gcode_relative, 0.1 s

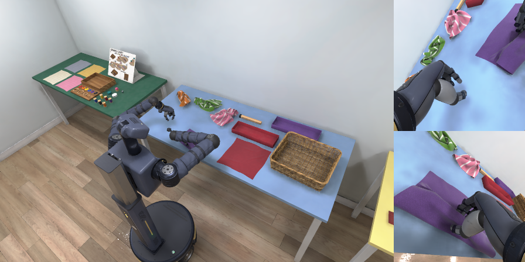R 500 2 24, 12 -2 -99, 97 -20 12, 27, tips 16 20 125, 21 63 126, 4 61 126, -12 58 122, -28 56 109. L 571 249 102, -7 4 -100, -85 51 8, 10, tips 15 -29 124, 15 -65 125, 6 -43 74, -10 -40 66, -21 -39 59. Base. Camera -409 -896 1336, 54 49 -69, 59 -80 -10

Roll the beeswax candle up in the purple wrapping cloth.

T1 G91 G1 X0.0 Y0.0 Z0.0 A0.0 B0.0 C0.0 S12.0
T2 G91 G1 X0.0 Y0.0 Z0.0 A0.0 B0.0 C0.0 S10.4
